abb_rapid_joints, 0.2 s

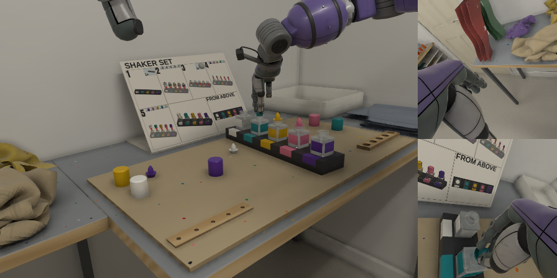R joints 125 65 -115 100 -126 81 -73, 524 -420 119, 1 1 -100, 44 -90 0, 3, tips 14 37 124, 24 56 126, 6 56 125, -10 43 55. L joints 104 77 -46 127 73 -103 60, 430 330 332, 0 0 -100, -94 -34 0, 96, tips 15 12 123, 21 -106 124, 4 -106 125, -13 -107 122. Torso joints 436. Base. Camera 247 464 318, 43 -85 -30, -90 -44 -5
T_ROB_R: MoveAbsJ [125.3,65.2,-115.1,100.3,-125.8,80.9,-73.1], vmax, fine, tool0;
T_ROB_R: g_MoveTo 3.3;
T_ROB_R: Set_thumb [14.5,37.4,124.4];
T_ROB_R: Set_index [24.2,55.7,125.7];
T_ROB_R: Set_middle [5.9,55.6,124.6];
T_ROB_R: Set_ring [-9.9,42.9,55.5];
T_ROB_L: MoveAbsJ [104.3,77.0,-45.8,126.6,73.0,-102.7,59.8], vmax, fine, tool0;
T_ROB_L: g_MoveTo 96.0;
T_ROB_L: Set_thumb [15.0,12.0,123.1];
T_ROB_L: Set_index [21.1,-105.7,124.2];
T_ROB_L: Set_middle [4.0,-106.2,125.3];
T_ROB_L: Set_ring [-12.5,-106.9,121.5];
Set_torso [436.4];
Set_base [0.0,0.0,0.0];

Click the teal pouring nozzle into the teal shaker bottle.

T_ROB_R: MoveAbsJ [124.2,65.0,-115.5,99.8,-126.3,79.9,-72.6], vmax, fine, tool0;
T_ROB_R: g_MoveTo 0.0;
T_ROB_R: Set_thumb [16.4,49.6,120.6];
T_ROB_R: Set_index [22.2,48.1,122.9];
T_ROB_R: Set_middle [5.8,51.8,122.9];
T_ROB_R: Set_ring [-9.9,42.1,56.2];
T_ROB_L: MoveAbsJ [104.4,76.7,-45.9,126.5,72.8,-102.9,59.9], vmax, fine, tool0;
Set_base [-0.1,0.3,0.0];
